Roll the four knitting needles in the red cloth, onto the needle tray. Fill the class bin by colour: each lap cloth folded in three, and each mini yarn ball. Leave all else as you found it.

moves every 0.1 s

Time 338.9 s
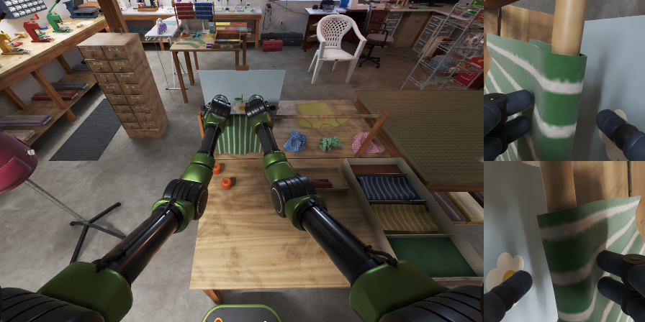C548 R514640448502584555496555416051t500466645i512533647m488534647e533617319 L474640447497584555495445584050t500534645i512467646m488467647e459619318 E500548

hold
R500498494t500505500i500495500m500495500 L500497494t500495500i500505500m500506500
R500496491 L500496490
R499495489t500505500i500495500m500494500 L501495489t500495500i500505500m500506500
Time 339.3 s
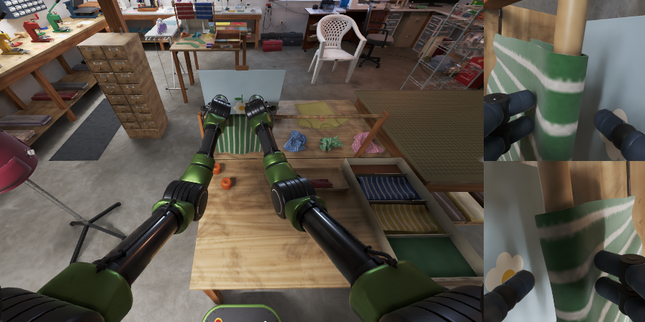C549 R514640447502584555496555416045t500469645i512530647m488531647e533618318 L474639446497584555495445584044t500531645i512470646m488470647e459620317 E500548

R499494491t500505500i500494500m500494500 L501494491t500495500i500505500m500506499
R499495494t500505500i500494500m500494500 L501495494t500495500i500505500m500506500
Rt500505500i500494500m500494500 Lt500495500i500505500m500506500
Rt500505500i500494500m500494500 Lt500495500i500505500m500505500
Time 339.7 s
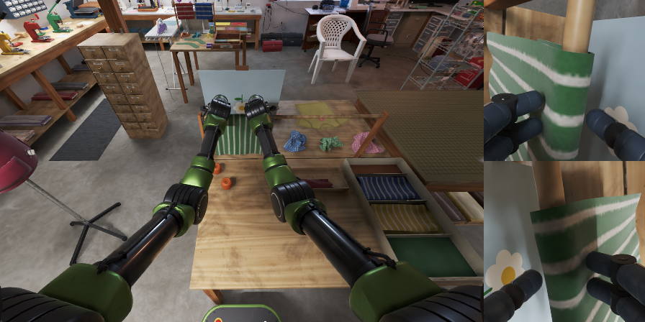C548 R514638445502584555496555416033t500474645i512524647m488524647e533619317 L474638444497584555495445584032t500525645i512476646m488477647e460622316 E500548

Rt500505500i500494500m500494500 Lt500495500i500505500m500506500
Rt500505500i500494500m500494500 Lt500495500i500505500m500506500
Rt500505500i500494500m500494500 Lt500495500i500505500m500505500
Rt500505500i500494499m500494499 Lt500495500i500505500m500506500
